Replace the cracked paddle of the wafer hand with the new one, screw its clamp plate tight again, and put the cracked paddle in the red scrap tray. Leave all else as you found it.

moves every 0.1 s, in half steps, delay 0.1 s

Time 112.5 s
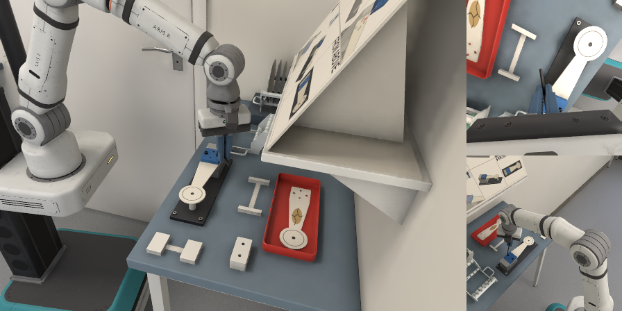C535 R497616415503600500403503475004e413526439

R476502494500544503500
R474502495500544503500
R474502498500546503500
R473502499501546501500
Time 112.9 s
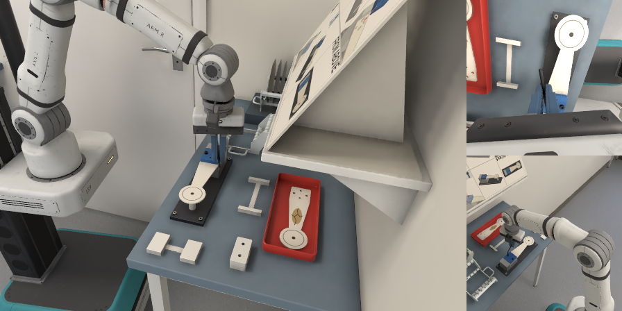C535 R494616415503600500400503502005e410525439

R473502499501546501500
R473502502500546503500
R472502504500546503500
R472502506500544503500
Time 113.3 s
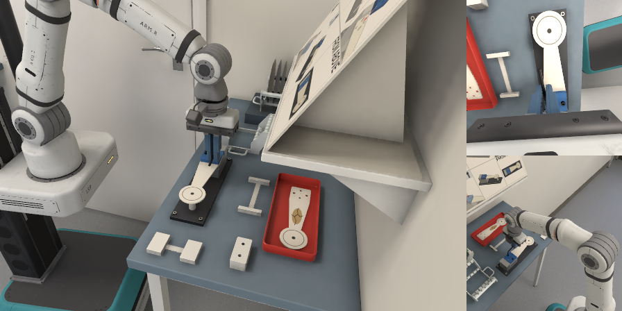C535 R491616415503600499404503527005e407523440

R470502508502544504500
R472502509502546504500
R472502512502546504500
R472502515502546504500
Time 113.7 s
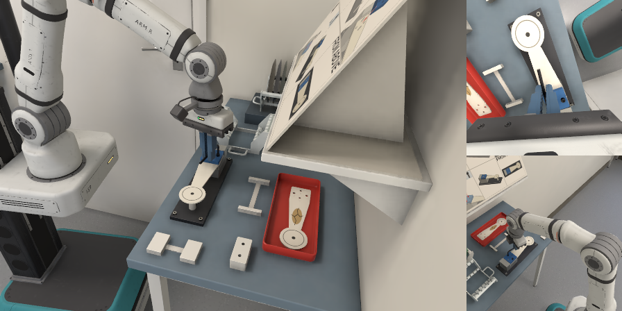C535 R488616416503600498417504555006e404522441

R472502518502546504500
R474502519503546503500
R474502522503546503500
R475502523503544503500
